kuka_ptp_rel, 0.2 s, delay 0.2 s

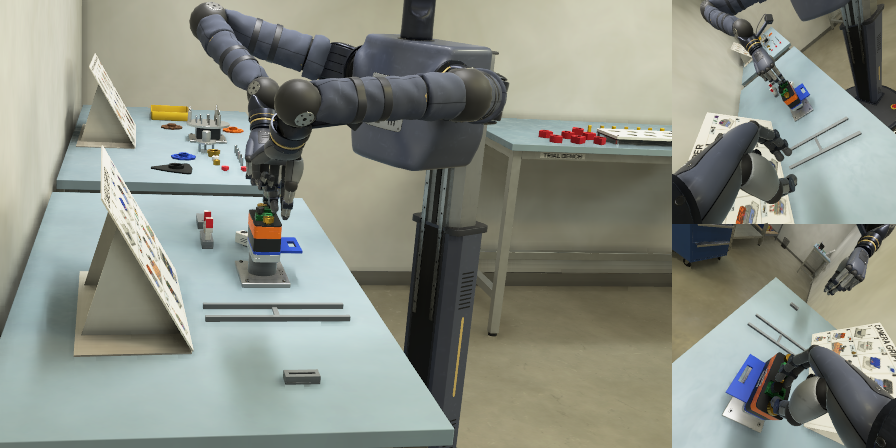R joints 109 37 -120 130 64 -37 45, 394 -29 1018, 0 -1 -100, 48 88 -2, 22, tips 15 28 124, 24 65 125, 6 65 125, -10 40 64, -21 38 58. L joints 100 42 -105 56 138 -92 -98, 582 290 1088, 0 0 -100, 34 94 0, 26, tips 14 -26 124, 24 -67 125, 6 -67 125, -10 -40 66, -22 -39 60. Torso joints 756. Base. Camera 1465 1550 1490, -60 -76 -27, -79 60 8

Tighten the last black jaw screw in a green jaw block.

R: PTP_REL {A1 -3.07, A2 0.78, A3 3.63, A4 -3.77, A5 17.76, A6 -3.12, A7 -26.20}
R: GRIP(21.4)
L: PTP_REL {A1 0.12, A2 -0.02, A3 0.03, A4 -0.11, A5 0.04, A6 -0.18, A7 0.02}
L: GRIP(26.3)
SET_torso({t1 -1.6})
